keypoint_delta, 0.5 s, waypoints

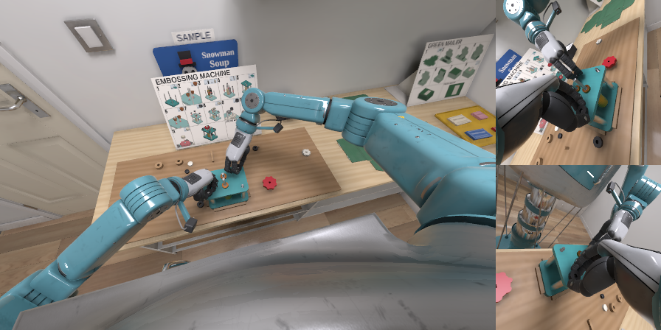R -33 490 302, -2 100 -3, -61 -4 -79, 16, tips 15 31 124, 24 62 124, 6 63 124. L -126 490 207, 1 100 4, -47 4 -88, 17, tips 16 -31 124, 23 -63 125, 6 -63 124. Base. Camera 624, 0 85 53, 100 0 0

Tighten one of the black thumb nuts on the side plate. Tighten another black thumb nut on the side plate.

R503500493494499478494500539t502514496i499493498m500494498 L494500506506499520515500459t499486496i500506498m500506498 B500500500
